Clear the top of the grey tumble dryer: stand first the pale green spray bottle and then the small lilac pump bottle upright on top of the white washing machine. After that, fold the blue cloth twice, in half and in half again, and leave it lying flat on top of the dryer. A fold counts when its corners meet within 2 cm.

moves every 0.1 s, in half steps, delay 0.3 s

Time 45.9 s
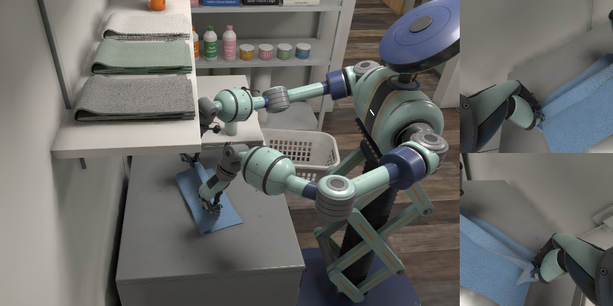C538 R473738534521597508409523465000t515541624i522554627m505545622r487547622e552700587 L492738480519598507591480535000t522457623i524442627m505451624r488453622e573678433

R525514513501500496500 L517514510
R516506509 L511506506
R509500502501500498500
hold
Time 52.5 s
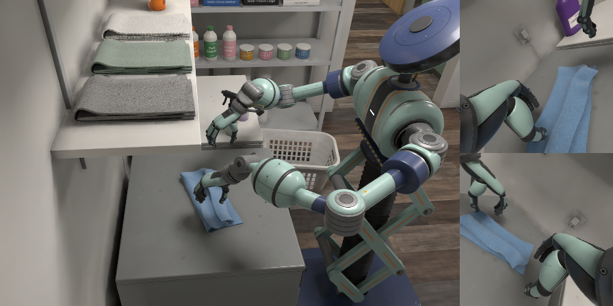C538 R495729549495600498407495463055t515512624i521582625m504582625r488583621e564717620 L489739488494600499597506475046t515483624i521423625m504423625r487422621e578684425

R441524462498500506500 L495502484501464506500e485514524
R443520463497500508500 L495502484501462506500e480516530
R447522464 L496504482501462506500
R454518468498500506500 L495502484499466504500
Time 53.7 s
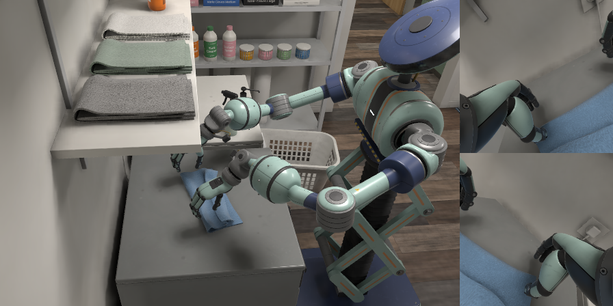C538 R467740531488599495408486463055t515512624i521582625m504582625r488583621e557714597 L485741480487599495592514537046t515484624i521423625m504423625r487422621e574686432

hold
R503506500 L504506501
R500516500 L504518501
R498532499 L503532500
R497540498 L500542500
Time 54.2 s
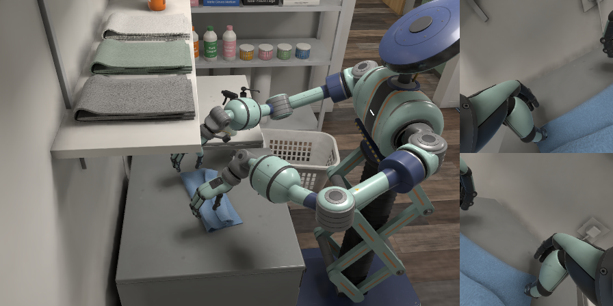C538 R467741531487599495408486463055t515512624i521582625m504582625r488583621e557714597 L485741479487599494592514537046t515484624i521423625m504423625r487422621e574687432

R500538497 L500538500e492522521
R503530500 L504530501e489514522
R506522502 L504520501e491514518
R506516502 L504516501
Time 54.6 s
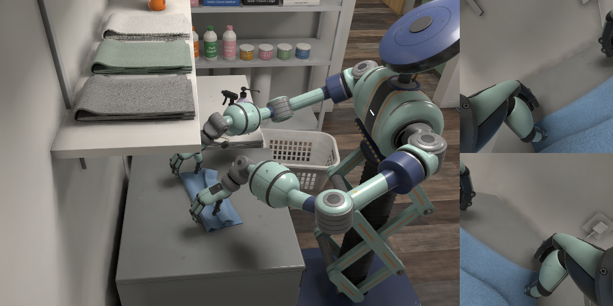C538 R466748530488599495408486463055t515512624i521582625m504582625r488583621e558716596 L484749479487599494592514537046t515484624i521423625m504423625r487422621e574690432

R504506501 L503508500
hold
R504500501
hold
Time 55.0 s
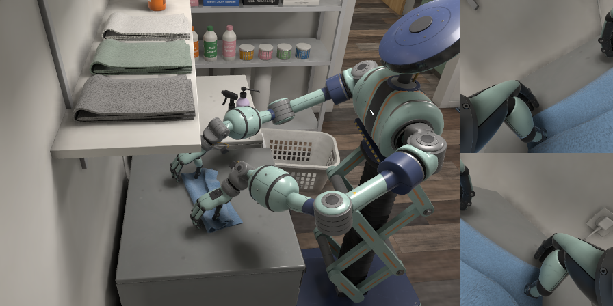C538 R466753530487599495408486464055t515512624i521582625m504582625r488583621e559718596 L484753479487599494592514537046t515484624i521423625m504423625r487422621e574692433

Rt500499500
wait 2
L503502502
hold
L503500500
Lt501500501
L503500500
Rt500503500i500497500m500496500r500496500 Lt500496500i500503500m500503500r500503500
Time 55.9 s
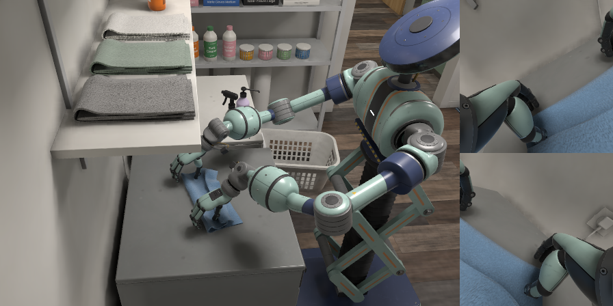C538 R466753530487599495408486463055t515512624i521582625m504582625r488583621e559718595 L484753479487599494592514537046t515484624i521423625m504423625r487422621e574692433

R506498502t500505500i500495500m500495500r500495500 L506504502t500494500i500504500m500505500r500505500
R509498502i500495500m500495500r500495500 L508504503i500504500m500505500r500505500
R510498503t500505500i500495500m500495500r500495500 Lt500495500i500504500m500505500r500505500
R508500503t500504500i500495500m500495500r500495500 L507502500t501495500i500504500m500505500r500505500
R508500503t500504500i500495500m500495500r500495500 L507502500t501495500i500504500m500505500r500505500
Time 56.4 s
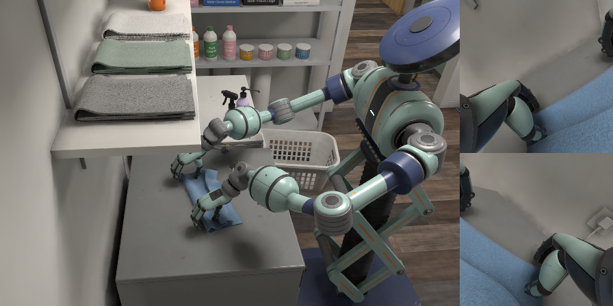C538 R466753530487599495408486463049t515514624i521578625m504578625r488579621e559718596 L485754480487599494592514537040t514481625i521426625m504426625r487425621e574692433

R508498503t500504500i500495500m500495500r500495500 L507502500t500495500i500504500m500505500r500505500
R508498503t500504500i500495500m500495500r500495500 L507502500t500495500i500504500m500505500r500505500
R509498502t500504500i500495500m500495500r500495500 Lt500495500i500504500m500505500r500505500
R509498502t500504500i500495500m500495500r500495500 Lt500495500i500504500m500505500r500505500
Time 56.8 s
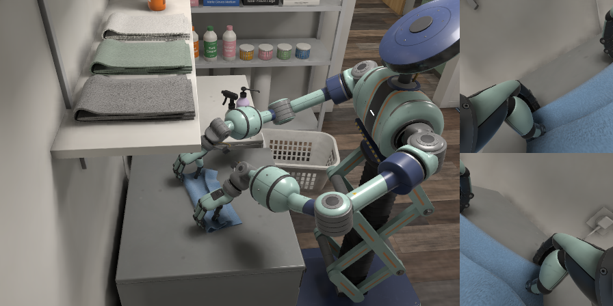C538 R467753531487599495408486463038t515519624i521572625m504572625r488573621e560719597 L486754480487599494592514537029t515476625i521430625m504432625r487432621e575692433

Rt500505500i500495500m500495500r500495500 L503500500t500495500i500504500m500505500r500505500
R504498501t500505500i500495500m500495500r500495500 Lt500494500i500504500m500505500r500505500
Rt500505500i500495500m500495500r500495500 Lt500494499i500504500m500505500r500505500
Rt500505500i500494500m500494500r500495500 Lt500493499i500505500m500505500r500505500
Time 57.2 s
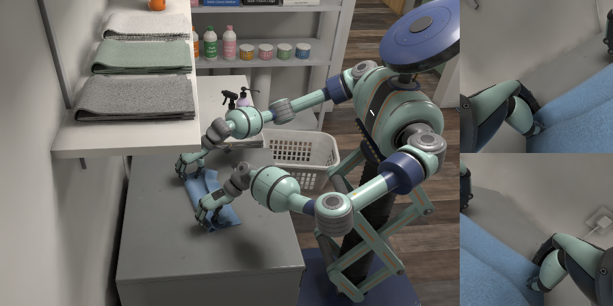C538 R468753531487599495408486464028t515524624i521566625m504566626r488567621e560720598 L486754480487599494592514537019t515471625i521435625m504438625r487438621e575693433

Rt500505500i500494500m500494500r500495500 Lt500493499i501505500m500505500r500505500
Rt500505500i500494500m500494500r500495500 Li501505500m500506500r500505500
Rt500505500i500494500m500494500r500495500 Lt500494500i500506500m500506500r500505500
Rt500506500i500493500m500494500r500495500 Lt500495499i500507499m500507499r500505500
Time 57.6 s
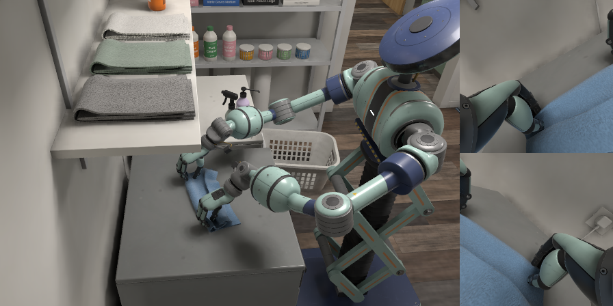C538 R468753531487599495408486463014t515530625i521559626m504559626r488560622e560720598 L486754480487599494592515537008t515465625i521440626m504444626r487445622e575693433

Rt500507499i500493499m500494499r500495500 L504500501t500498499i500508499m500505499r500506500
Rt500508499i500491498m500493499r500495500 Lt500494499i500506499m500502499
Rt501510498m500496498r500494500 L504502501501500498500t502480494i499510496m500505497
Rt502523492i498487495m501492496r500495500 L504500501t503466487i498516493m501508496
